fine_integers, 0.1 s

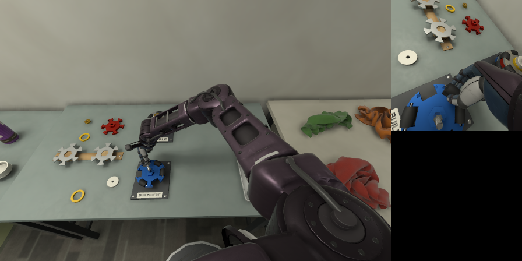R 535 -38 70, -35 20 -92, 94 7 -34, 18, tips 12 23 104, 20 53 106, 5 54 105, -8 36 47, -18 35 43. Base. Head -31 50. Camera 118 -41 691, 55 -33 -77, -51 -86 0
53451,-3817,7002,-18994,-19732,1369,1822,1237,2263,10447,2008,5330,10565,522,5360,10513,-841,3584,4656,-1827,3507,4258,0,0,0,-5367,8737

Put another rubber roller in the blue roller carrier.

53310,-3880,6944,-19002,-19720,1370,359,1436,3774,10058,1914,4552,10334,499,4725,10285,-858,3519,4708,-1798,3508,4262,-1,20,6,-5364,8737
